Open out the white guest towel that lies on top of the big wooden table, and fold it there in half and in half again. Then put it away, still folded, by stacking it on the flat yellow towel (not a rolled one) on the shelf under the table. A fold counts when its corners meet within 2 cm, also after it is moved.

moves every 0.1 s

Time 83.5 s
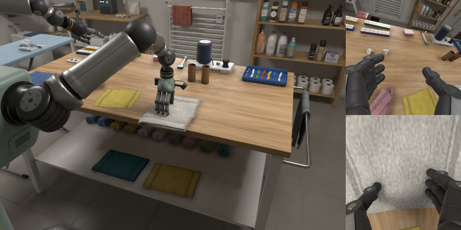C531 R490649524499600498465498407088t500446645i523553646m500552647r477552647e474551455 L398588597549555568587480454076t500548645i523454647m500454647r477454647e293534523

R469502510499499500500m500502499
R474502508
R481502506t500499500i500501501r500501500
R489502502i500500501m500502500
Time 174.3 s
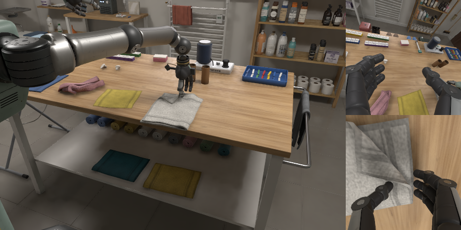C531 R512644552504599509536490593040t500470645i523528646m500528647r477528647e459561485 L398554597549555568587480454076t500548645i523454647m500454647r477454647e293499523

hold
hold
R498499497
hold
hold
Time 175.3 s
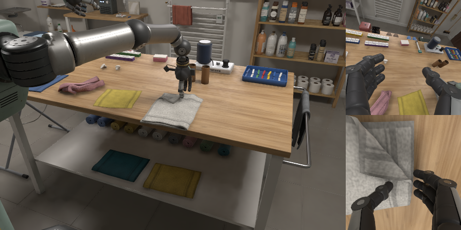C531 R511644552504599517524483596040t500470645i523528646m500528647r477528647e467556479 L398554597549555568587480454076t500548645i523454647m500454647r477454647e293499523

R497497496509484498500
R496497497509483499500
R495498497509483500500
R496498497509484500500
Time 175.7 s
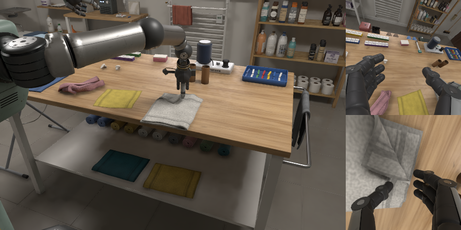C531 R510643551500595531499469595040t500470645i523528646m500528647r477528647e479551464 L398554597549555568587480454076t500548645i523454647m500454647r477454647e293499523

R497499496509484501500
R497500496510484502500
R496500496511483502500
R496501496510482503500
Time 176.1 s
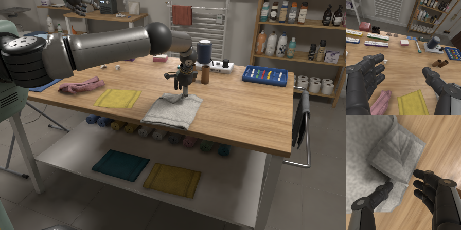C531 R509643550488589543477455586040t500470645i523528646m500528647r477528647e486553453 L398554597549555568587480454076t500548645i523454647m500454647r477454647e293499523

R496500497510482503500
R497500497510483504500
R496501497509484505500
R494500498506487503500
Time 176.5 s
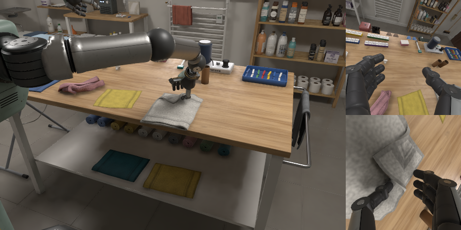C531 R508644550471582550460443571040t500470645i523528646m500528647r477528647e488557450 L398554597549555568587480454076t500548645i523454647m500454647r477454647e293499523

R489499500502491501500
R486496502
R485494503500499500500
R483497502499500499500e499494502
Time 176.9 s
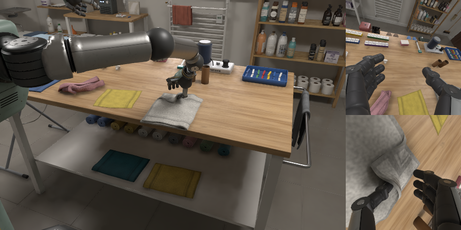C531 R502643551468581549456442568040t500470645i523528646m500528647r477528647e487556451 L398554597549555568587480454076t500548645i523454647m500454647r477454647e293499523

R482500503
R483500508499501499500
R485501512499502499500
R486500515500503500500
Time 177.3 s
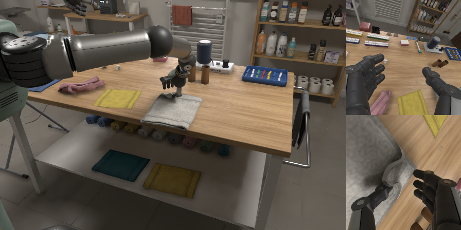C531 R496644555470583548456444570040t500470645i523528646m500528647r477528647e486555452 L398554597549555568587480454076t500548645i523454647m500454647r477454647e293499523

R488499516500503500500
R491499514500502500500
R492499510
R495499504
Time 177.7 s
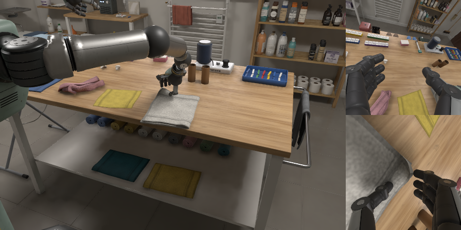C531 R492644561471583548458444571040t500470645i523528646m500528647r477528647e484556457 L398554597549555568587480454076t500548645i523454647m500454647r477454647e293499523

hold
R499498499
hold
hold
hold
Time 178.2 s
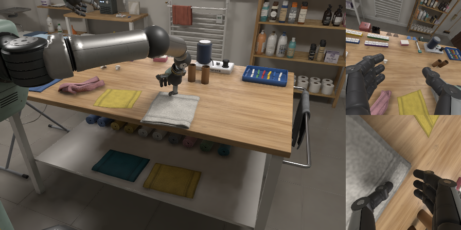C531 R492644561471582549458443571040t500470645i523528646m500528647r477528647e484556457 L398554597549555568587480454076t500548645i523454647m500454647r477454647e293499523

R499499500
R500499501
hold
hold
hold
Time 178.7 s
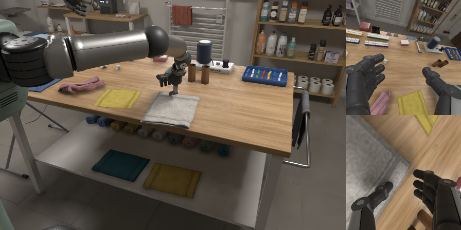C531 R492644561471582549458443571040t500470645i523528646m500528647r477528647e483556458 L398554597549555568587480454076t500548645i523454647m500454647r477454647e293499523

R500490495494490495500
R501482491488478489500
R497482493489469486500e463487548
R494489494493464485500e461500544
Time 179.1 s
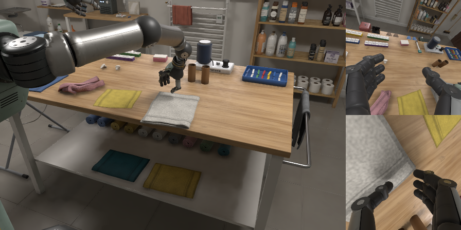C531 R493640558471591530432459561040t500470645i523528646m500528647r477528647e475550470 L398554597548555568587480454076t500548645i523454647m500454647r477454647e293499523

R491495493495460484500e464502537
R490497491495458483500e467498530
R489497491496457483500e471499524
R489498491496458483500e479498518
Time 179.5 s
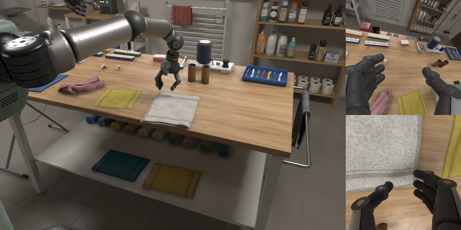C531 R490639555483598509402482509040t500470645i523528646m500528647r477528647e463549481 L398554597549555568587480454076t500548645i523454647m500454647r477454647e293499523

R488500489496457484500e487497510
R489500488497456487500e495494502
R491500487498456493500e505496496
R491500486499455498500e508498493
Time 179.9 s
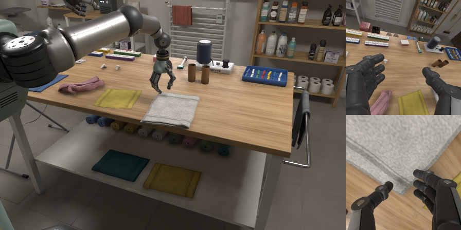C531 R486639551500600500415500447040t500470645i523528646m500528647r477528647e463545481 L398554597549555568587480454076t500548645i523454647m500454647r477454647e293499523

R492501486500454500500e510497491
R492501487500454500500e510498491
R492500487500455500500e508496492
R492501487500455500500e507497493
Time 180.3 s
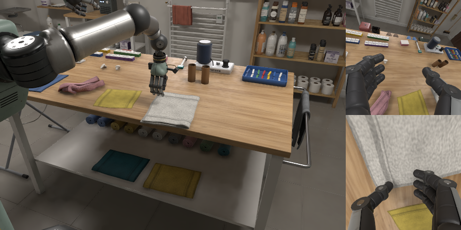C531 R483640546500600500470500405040t500470645i523528646m500528647r477528647e468543475 L398554597549555568587480454076t500548645i523454647m500454647r477454647e293499523

R492501487499454500500e505499495
R492501488498454499500e503500497
R492502488498455499500e501499499
R492502489497455498500e500498499
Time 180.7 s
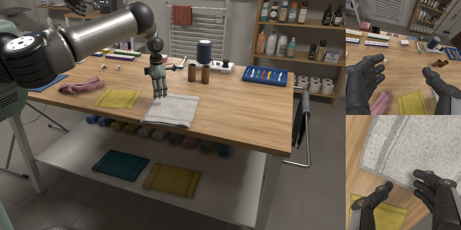C531 R480641541502600499538498408040t500470645i523528646m500528647r477528647e471541472 L398554597549555568587480454076t500548645i523454647m500454647r477454647e293499523

R493502488497455498500e500498500
R493502488497455498500e502499498
R493503490497457498500e501498498
R494505491498462498500e502503499
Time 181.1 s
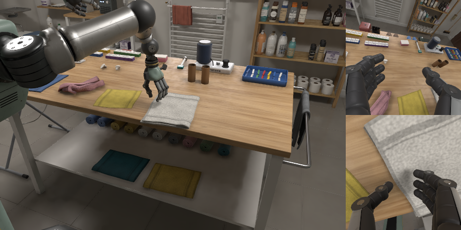C531 R477642536507600497587493452040t500470645i523528646m500528647r477528647e473539470 L398554597549555568587480454076t500548645i523454647m500454647r477454647e293499523

R496509494499477499500e502508500
R497513496499492500500e500511503
R499509498
hold
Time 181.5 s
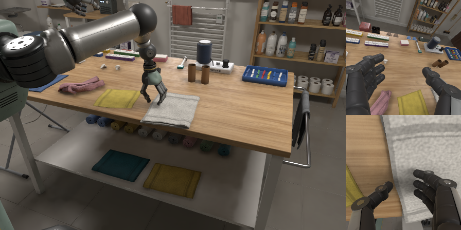C531 R476647535508600497596491472040t500470645i523528646m500528647r477528647e474542469 L398554597549555568587480454076t500548645i523454647m500454647r477454647e293499523

hold
hold
R499499499
R498501500
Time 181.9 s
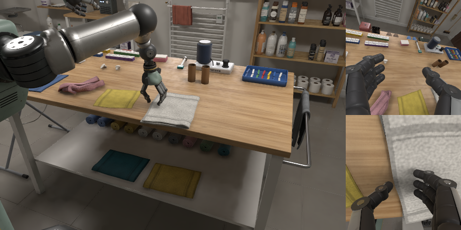C531 R476647535508600497595491471040t500470645i523528646m500528647r477528647e474542469 L398554597549555568587480454076t500548645i523454647m500454647r477454647e293499523

R496503500500500499500
R496503500
R497503500
R498503499
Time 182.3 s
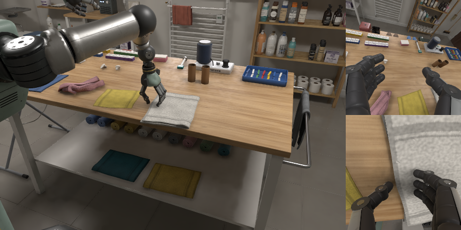C531 R475649535509600497595490472040t500470645i523528646m500528647r477528647e473543470 L398554597549555568587480454076t500548645i523454647m500454647r477454647e293499523

R499504499
R499504499
R499504499
R499498499
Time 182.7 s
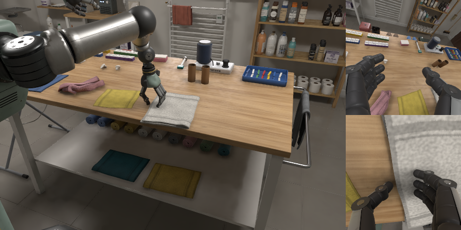C531 R475650535509600497595490471040t500470645i523528646m500528647r477528647e473544471 L398554597549555568587480454076t500548645i523454647m500454647r477454647e293499523

hold
hold
Rr500499500
hold
hold
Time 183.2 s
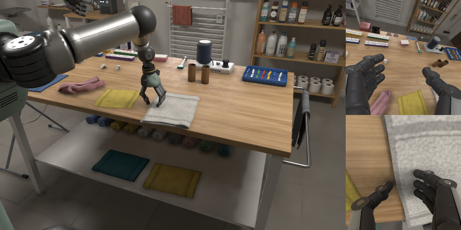C531 R475649535509600497595490472040t500470645i523528646m500528647r477528647e473544471 L398554597549555568587480454076t500548645i523454647m500454647r477454647e293499523

R501500499t500503500i500498501m500497500r500497500
R502500498t500505500i500496500m500495500r500495500
R502500498t500505500i500495500m500495500r500495500
R502499498500500501500t500505500i500495500m500495500r500495500
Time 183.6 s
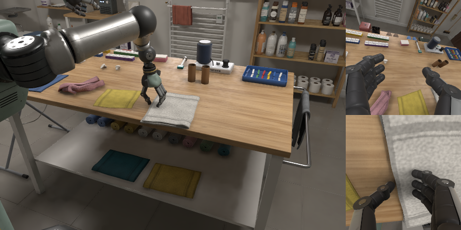C531 R476649535509600497595490472032t500474645i523524646m500524647r477524647e473544470 L398554597549555568587480454076t500548645i523454647m500454647r477454647e293499523

R503498498502500507500t500505500i500495500m500495500r500495500
R504497497504500514500t500505500i500495500m500495500r500495500
R505497497506500517500t500505500i500495500m500495500r500495500
R505498497506500518500t500506500i500495500m500494500r500495500
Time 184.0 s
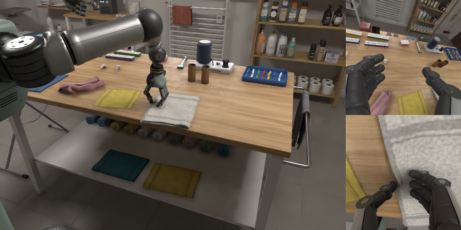C531 R478648534489599503595511472022t500479645i523519647m500519647r477519647e479545464 L398554597549555568587480454076t500548645i523454647m500454647r477454647e293499523

R505498497505500518500t500506500i500495500m500494500r500495500
R504498498505500517500t500506500i500495500m500494500r500495500
R504499498505500517500t500506500i500495500m500494500r500495500
R504499498505500517500t500506500i500495500m500494500r500495500
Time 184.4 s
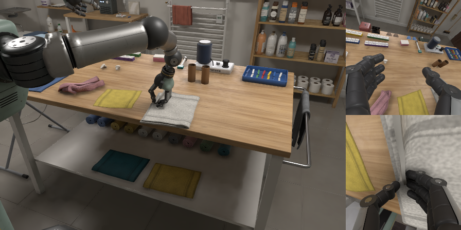C531 R480648534464593510589538474010t500485645i523513647m500513647r477513647e483550458 L398554597549555568587480454076t500548645i523454647m500454647r477454647e293499523

R503500498504500511500t500506500i500495500m500494500r500495500
R502500498t500506499i500495500m500494499r500495500
R500500498t500506499i500495500m500494499r500495500
R500500498t500506499i500495500m500493499r500495500
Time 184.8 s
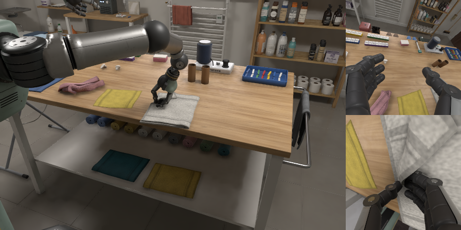C531 R481648533458590513586544475002t500489645i523508647m500509647r477507647e484552457 L398554597549555568587480454076t500548645i523454647m500454647r477454647e293499523

R500500499i500495500r500495500
Rt500501499i500495500m500498499r500495500
R499500499i500495500r500495500
Rt500506498i500499499m500495498r500499499
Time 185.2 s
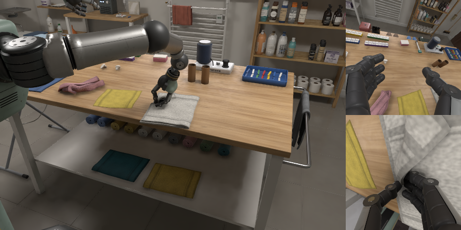C531 R481648533458590513586544475002t500488646i523503647m500508647r477502647e484552457 L398554597549555568587480454076t500548645i523454647m500454647r477454647e293499523

Rt500509497i500498499m500493498r500499499
Rt500512495i500497497m500492497r500498498
Rt500512495
Ri500497498
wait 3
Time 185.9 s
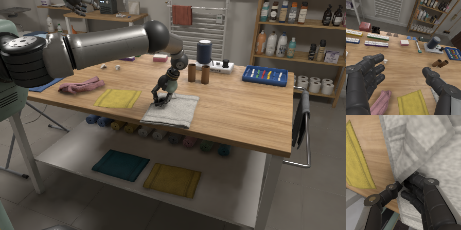C531 R481648533458590513586544475001t500490646i523502645m500509648r477500645e484552457 L398554597549555568587480454076t500548645i523454647m500454647r477454647e293499523

R498496499498500493500
R498492499496500486500
R497490499495500484500
R497489499495500483500
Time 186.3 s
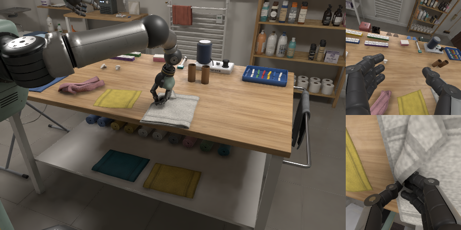C531 R481646533473596508592528473001t500491645i523502645m500509648r477500645e483548458 L398554597549555568587480454076t500548645i523454647m500454647r477454647e293499523

R497490500495500483500
R497492500495500483500
R496495500495500483500
R496496501495500483500
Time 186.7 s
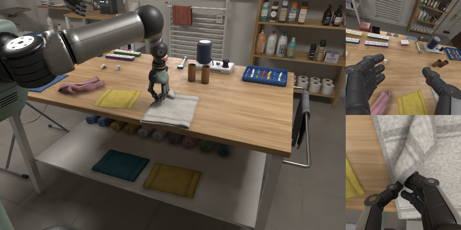C531 R481643533499600501596501471001t500491645i523502645m500510648r477500645e479542463 L398554597549555568587480454076t500548645i523454647m500454647r477454647e293499523

R496498500495500484500
R496497501495500484500
R496497501495500483500
R496498501495500483500
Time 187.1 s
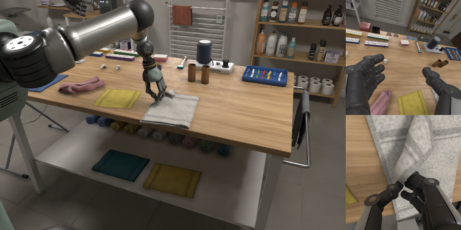C531 R480642534524597493593475472001t500491645i523502645m500510648r477500645e470539473 L398554597549555568587480454076t500548645i523454647m500454647r477454647e293499523

R495498501495500484500
R496498500496500486500
R498499499498500492500
hold
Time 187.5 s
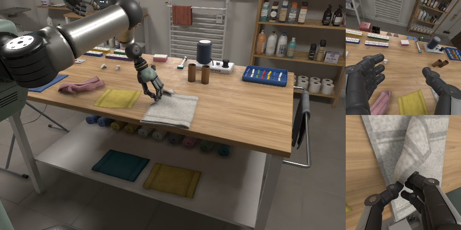C531 R479642534542590488586457474001t500492645i523502645m500510648r477500645e462540481 L398554597549555568587480454076t500548645i523454647m500454647r477454647e293499523

hold
hold
R499499499
hold
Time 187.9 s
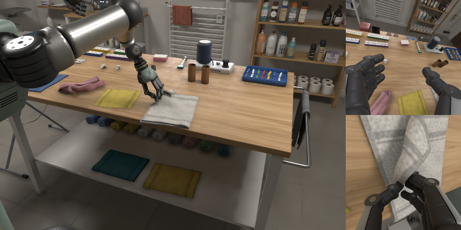C531 R479642534542590488586457474001t500492645i523502645m500510648r477500645e462540481 L398554597549555568587480454076t500548645i523454647m500454647r477454647e293499523

hold
R499500501
R498501504
R497502505
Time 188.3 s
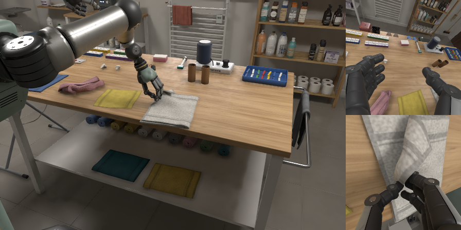C531 R479643535541590488586457474001t500492645i523502645m500510648r477500645e461540481 L398554597549555568587480454076t500548645i523454647m500454647r477454647e293499523

R496502506
R497501506
R498501506
R498501503
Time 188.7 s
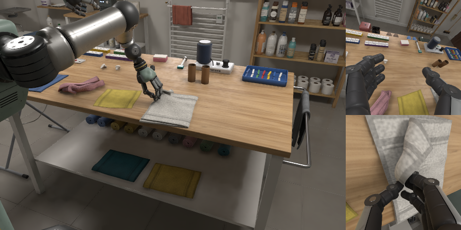C531 R478644538541590488586457474001t500492645i523503645m500510648r477500645e458542484 L398554597549555568587480454076t500548645i523454647m500454647r477454647e293499523

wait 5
R500499499
hold
hold
R499499498500494496500
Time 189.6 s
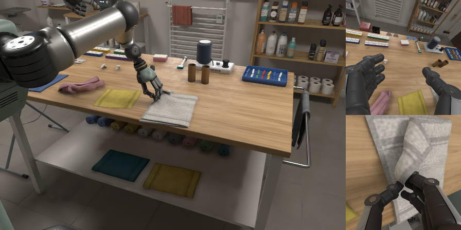C531 R478644538542590488586456475001t500492645i523503645m500510648r477500645e458542484 L398554597549555568587480454076t500548645i523454647m500454647r477454647e293499523

R499499497500488493500
R499499497500486492500
R499499497500486492500
R499500497500486492500
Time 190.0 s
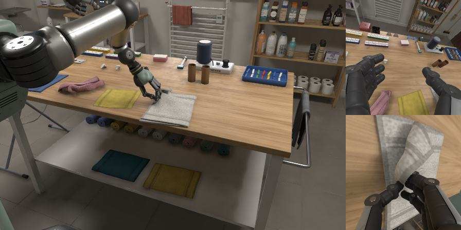C531 R478644538554584499584446494001t500492645i523503646m500510648r477500645e458540483 L398554597549555568587480454076t500548645i523454647m500454647r477454647e293499523

R499500498500486492500
R500500498500486492500
R500500497500486492500e496496502
R499500497500486492500
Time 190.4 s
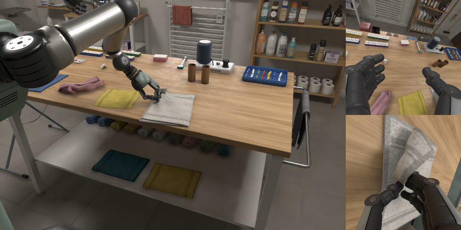C531 R478644537563577511576436511001t500492645i523503646m500511649r477500645e458538483 L398554597549555568587480454076t500548645i523454647m500454647r477454647e293499523

R499500497500487493500
R499500498500492496500
hold
hold
R500499499500500500500
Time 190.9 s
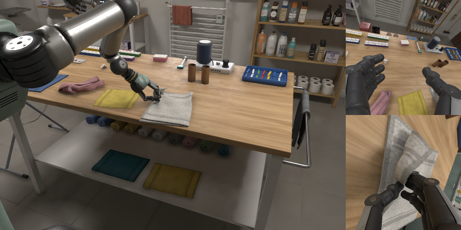C531 R478644537566573517571432518001t500492645i523503646m500511649r477500645e457537483 L398554597549555568587480454076t500548645i523454647m500454647r477454647e293499523

hold
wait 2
R498499500498503506500t500506497i500500499m500491497r500502501e508504495
R498500501497505512500t500497499i500508501m500500498r500511502e517507489
R499500501497506514500t500487500i500515501m500509498r500515501
